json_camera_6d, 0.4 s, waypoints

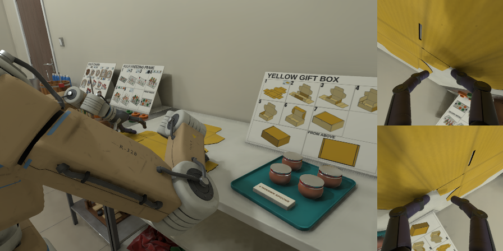R 41 87 801, 35 35 87, -54 -68 49, 43, tips 0 -29 145, 0 30 147. L -224 16 1023, 58 40 71, -81 39 44, 44, tips 0 30 146, 0 -30 147. Base. Camera 1178, -3 -94 -33
{"right": {"position": [0.041, 0.087, 0.801], "rotation": [-0.767, 0.640, 0.046, -0.540, -0.682, 0.494], "gripper": 0.043, "thumb": [0.000, -0.029, 0.145], "index": [0.000, 0.030, 0.147]}, "left": {"position": [-0.224, 0.016, 1.023], "rotation": [0.101, 0.825, -0.556, -0.808, 0.394, 0.438], "gripper": 0.044, "thumb": [0.000, 0.030, 0.146], "index": [0.000, -0.030, 0.147]}, "base": [0.000, 0.000, 0.000]}

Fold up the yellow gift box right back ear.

{"right": {"position": [0.025, 0.106, 0.761], "rotation": [-0.768, 0.640, 0.026, -0.543, -0.672, 0.502], "gripper": 0.055, "thumb": [0.000, -0.042, 0.147], "index": [0.000, 0.031, 0.147]}, "left": {"position": [-0.240, 0.034, 0.985], "rotation": [0.096, 0.815, -0.571, -0.810, 0.398, 0.431], "gripper": 0.054, "thumb": [0.000, 0.040, 0.147], "index": [0.000, -0.030, 0.147]}, "base": [0.000, 0.000, 0.000]}
